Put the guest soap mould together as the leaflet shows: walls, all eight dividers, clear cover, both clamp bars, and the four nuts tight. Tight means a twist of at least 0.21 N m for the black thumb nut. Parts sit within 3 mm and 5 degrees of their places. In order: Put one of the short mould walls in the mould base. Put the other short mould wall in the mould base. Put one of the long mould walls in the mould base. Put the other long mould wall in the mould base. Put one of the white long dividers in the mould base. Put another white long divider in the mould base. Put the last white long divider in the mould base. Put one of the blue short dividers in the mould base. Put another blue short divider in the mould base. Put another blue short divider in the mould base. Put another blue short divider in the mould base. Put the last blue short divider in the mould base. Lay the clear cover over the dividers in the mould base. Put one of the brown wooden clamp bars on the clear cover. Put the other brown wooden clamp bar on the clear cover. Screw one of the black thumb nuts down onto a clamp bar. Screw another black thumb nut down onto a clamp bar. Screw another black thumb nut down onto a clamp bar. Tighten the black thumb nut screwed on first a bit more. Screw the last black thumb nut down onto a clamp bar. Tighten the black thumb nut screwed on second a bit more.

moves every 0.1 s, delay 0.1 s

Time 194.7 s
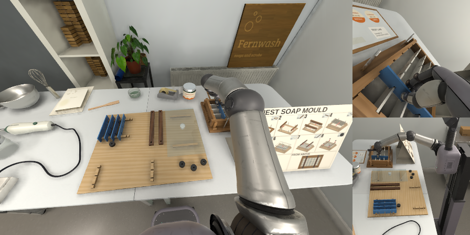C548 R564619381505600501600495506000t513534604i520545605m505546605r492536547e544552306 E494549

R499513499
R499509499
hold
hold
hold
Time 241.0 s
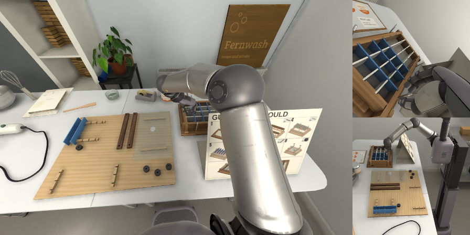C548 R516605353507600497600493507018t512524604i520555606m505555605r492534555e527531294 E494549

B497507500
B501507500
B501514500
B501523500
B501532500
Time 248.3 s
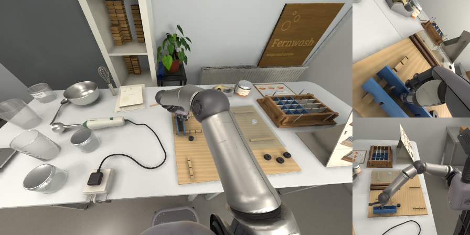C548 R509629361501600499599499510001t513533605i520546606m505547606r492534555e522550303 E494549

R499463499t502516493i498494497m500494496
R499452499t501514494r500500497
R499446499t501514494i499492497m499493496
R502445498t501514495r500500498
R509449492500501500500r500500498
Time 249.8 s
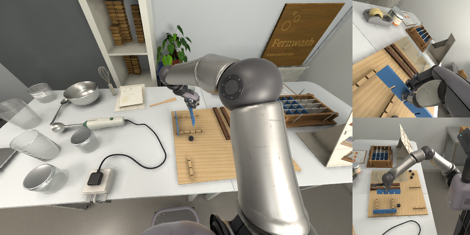C548 R517598355500600500600500507000t512535604i520546605m505547605r492535548e530528292 E494549

Rt502514494r500501499 B499489500
R501499499 B499479500
B498471500
B498463500
B498456500
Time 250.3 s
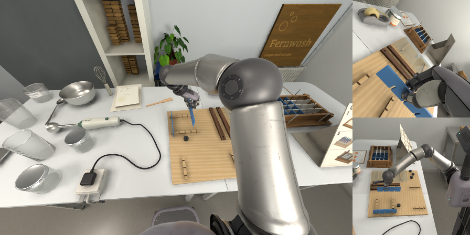C548 R518598355501600500600499507000t512535604i520546605m505547605r492536547e529528292 E494549

B497448500
B497442500
B496437500
B497433500
B496430500
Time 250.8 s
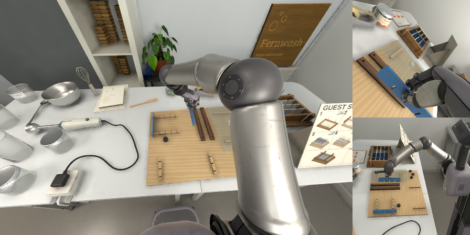C548 R518598355501600500600499507000t512535604i520546605m505547605r492536547e527528291 E494549

B496427500
B496425500
B496424500
B496425500
B496427501
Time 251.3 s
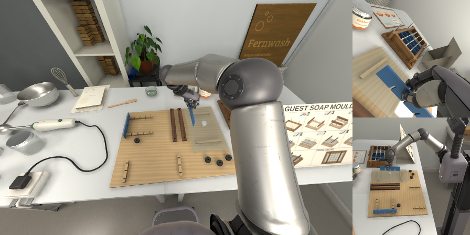C548 R518598355500600500600500507000t512535604i520546605m505547605r492536547e530528292 E494549

B496430501
B496433500
B496438500
B497443500
B497449500
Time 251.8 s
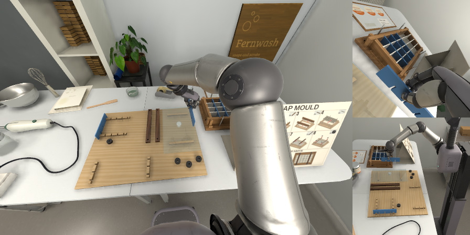C548 R517598355500600500600500507000t512535604i520546605m505547605r492536547e527528291 E494549

B498456500
B498464500
B499472500
B499480500
B499489500
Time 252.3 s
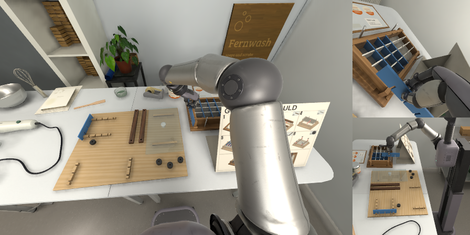C548 R517598355500600500600500507000t512535604i520546605m505547605r492536547e528528291 E494549

B500494500
B504490500
B510479500
B516466500
B520456500
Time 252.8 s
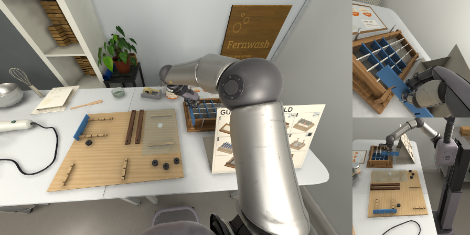C548 R518598355501600500600499507000t512535604i520546605m505547605r492536547e531528292 E494549

B523447500
B526442500
B527439500
B527439500
B526441500
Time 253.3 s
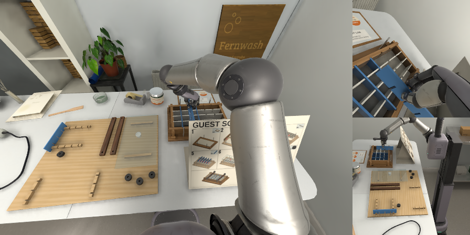C548 R518598355500600500600500507000t512535604i520546605m505547605r492536547e530528292 E494549

B524447500
B520455500
B516465500
B511476500
B505488500
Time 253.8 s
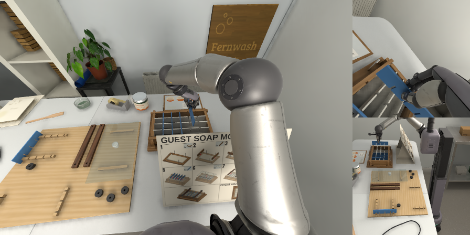C548 R517598355500600500600500507000t512535604i520546605m505547605r492536547e528528290 E494549

hold
Rt503513495i498492497m500493497
hold
hold
hold
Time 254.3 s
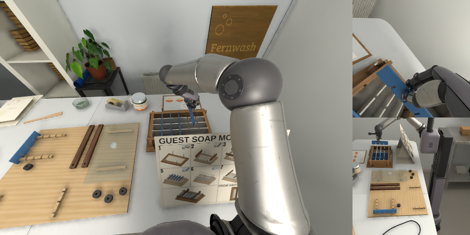C548 R518598355501600500600499507000t513534604i520546605m506547605r492536547e531528292 E494549

hold
hold
hold
R491501500
R485505501
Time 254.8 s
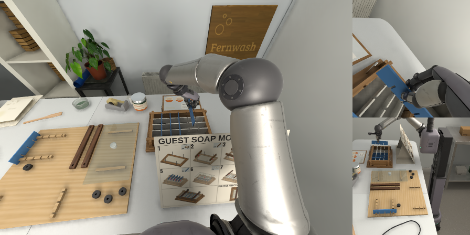C548 R518598355500600500600500507000t513534604i520546605m506546605r492536547e530528292 E494549

R483514501
R487522500
R493525499
R497523499
R499515499
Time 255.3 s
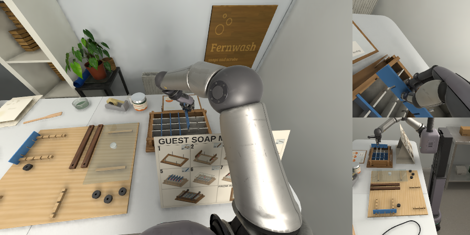C548 R513605355501600500600500507000t513534604i520546605m506546605r492536547e527532294 E494549

hold
R500501499
hold
hold
R503504497498501498500
R507509495496502496500
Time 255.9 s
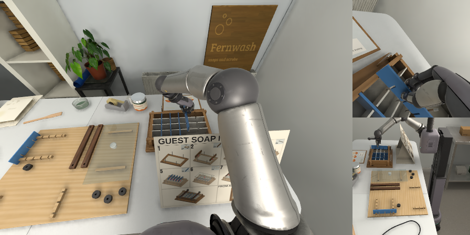C548 R512608355501600500600500507000t513534604i520546605m506546605r492536547e526533295 E494549

R509513493495502494500
R509513494495502495500
R506509495497501496500
hold
hold
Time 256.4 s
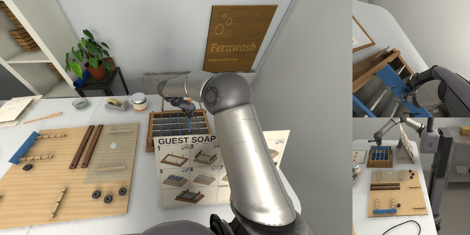C548 R516613353507600493600493505000t513534604i520546605m506546605r492536547e526536297 E494549

hold
hold
R499502500t501513495
R498506500500500501500
R498507500
R498505501
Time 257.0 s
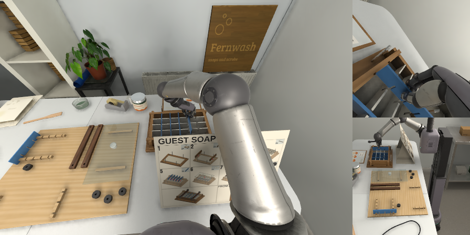C548 R516615353507600493600493505000t513534604i520546605m506546605r492536547e525537298 E494549

R499503500501500500500
R499501499502500500500
R500501498503500500500
R500501498503500501500
R500502498503500500500
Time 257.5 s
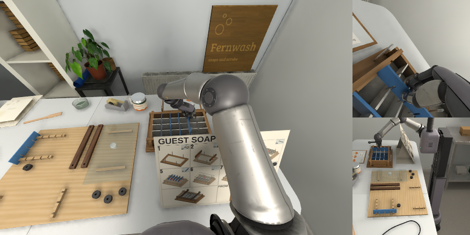C548 R516616354507600495600494505000t513534604i520546605m506546605r492536547e525538298 E494549

R499503498
hold
hold
R500500499
hold
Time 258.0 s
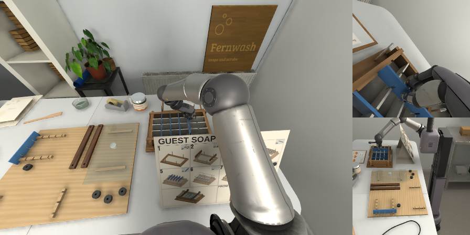C548 R516617353507600497600494504000t513534604i520546605m506546605r492536547e525537298 E494549

hold
R500505499
R500510498
R500515499500499500500
R500515499e496507503
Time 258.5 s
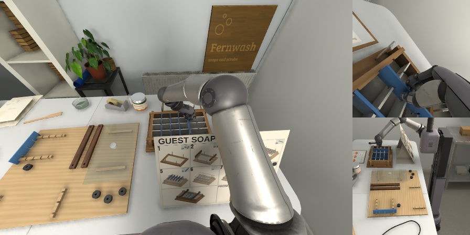C548 R516620353507600497600493504000t513534604i520546605m506546605r492536547e525538298 E494549

R500515499499499501500e496507503
R500514499
R500509499
hold
hold
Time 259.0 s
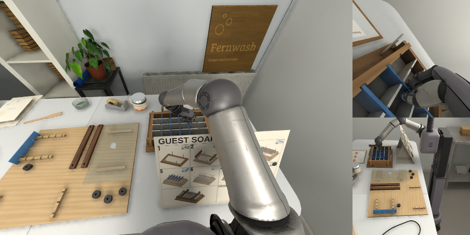C548 R516625353506600497600494505000t513534604i520546605m506546605r492536547e524541299 E494549

R500502499
hold
R500499500
hold
hold
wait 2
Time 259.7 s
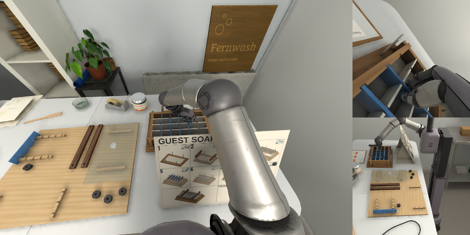C548 R516625353506600496600494505000t513534605i520546605m506546605r492536547e524541299 E494549

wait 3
Rt502513496i498493497
R500501499t501506498i499497499m499497499
R500502498t500500499i500501500m500501500
Rt500499500i500502500m500502500
R500500499t500497500i500503500m501503500
R500489499t500496500i500504500m500504500
R500475499t500492500i500507500m500507500r500499502
R498461500r500499504
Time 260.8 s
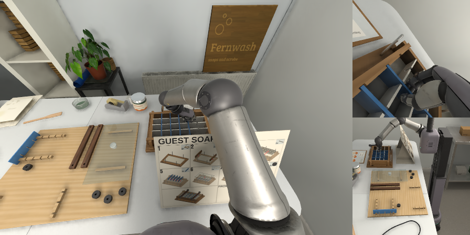C548 R516624353506600496600494506007t513530605i520549605m506550605r492536547e524541299 E494549

R494454503r500498506
R485456510501498502500r500499505
R477464517502497504500r500499504
R473478519503497504500
R476489518502497504500r500500502
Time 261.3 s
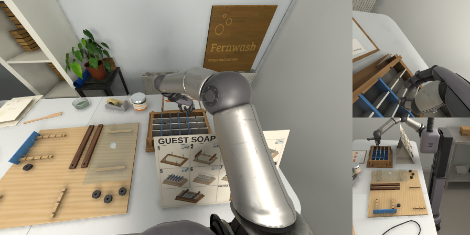C548 R511607357503600498600497508018t513524605i520554605m506555605r492533554e525535296 E494549

R484497511
R492499505
hold
R499499499501500500500
hold
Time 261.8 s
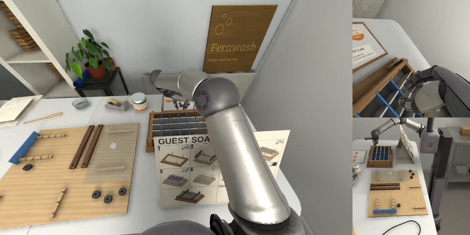C548 R506605361500600499600500510018t513524605i520554605m506555605r492534555e522539298 E494549

hold
hold
B497506500
B493517500
B488531500
B483542500
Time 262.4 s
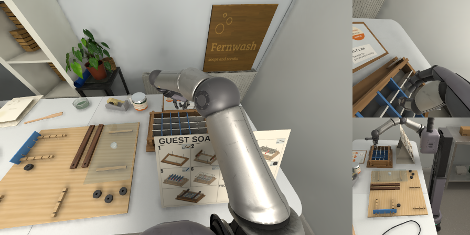C549 R505606361500600500600500510018t513524605i520554605m506555605r492534555e519539296 E494549

B479551500
B476557500
B475561499
B475561499
B476559500
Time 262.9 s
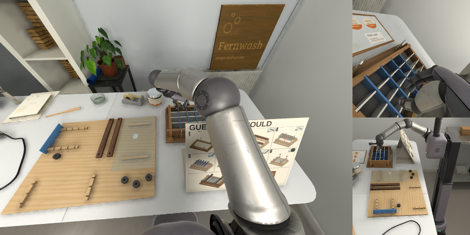C548 R506605361500600500600500510018t513524605i520554605m506555605r492534555e521539297 E494549

B478554500
B481546500
B486535500
B491523500
B496511500
